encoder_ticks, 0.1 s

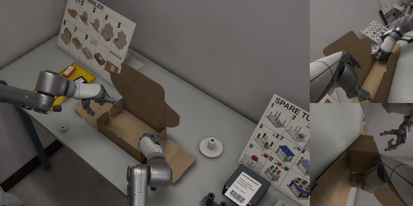R joints 16 29 -28 110 47 -37 -76, 670 -119 41, 85 14 -51, -7 99 15, 0, tips 17 41 133, 23 53 135, 6 55 135, -11 46 60. L joints 38 48 -50 130 27 -59 43, 586 78 145, 23 -20 -95, -74 59 -31, 53, tips 11 -3 134, 16 -98 135, 7 -47 80, -11 -44 72. Torso joints 762. Base. Camera 61 -630 1202, 49 42 -76, 65 -76 0
2232,2377,1733,3302,2588,1628,1184,0,17,41,133,23,53,135,6,55,135,-11,46,60,2479,2596,1474,3522,2358,1376,2540,53,11,-3,134,16,-98,135,7,-47,80,-11,-44,72,762,0,0,2048

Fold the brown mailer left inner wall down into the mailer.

2217,2371,1726,3293,2580,1670,1147,0,21,73,118,21,36,128,5,42,126,-11,46,60,2507,2686,1475,3499,2519,1514,2408,53,11,-4,134,16,-98,135,7,-47,80,-11,-44,72,762,0,0,2048
